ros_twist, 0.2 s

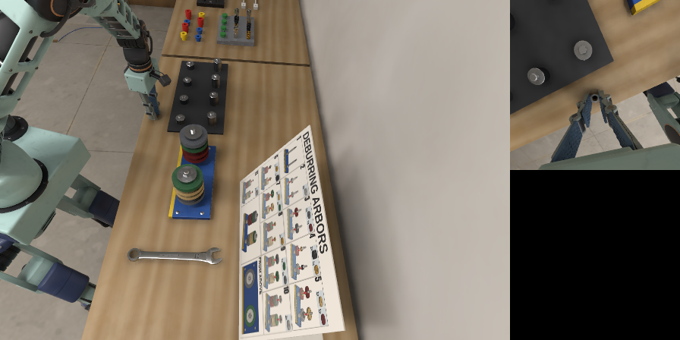R 167 407 23, 0 0 -100, 3 -100 0, 18. Base. Camera 600 -221 758, -6 56 -83, 97 23 9

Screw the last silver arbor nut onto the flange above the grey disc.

twist: {linear: {x: 0.002, y: -0.001, z: 0.037}, angular: {x: -0.01, y: 0.00, z: 0.07}}
gripper: {position: 0.008}
cmd_vel: {linear: {x: 0.000, y: 0.000}, angular: {z: 0.00}}
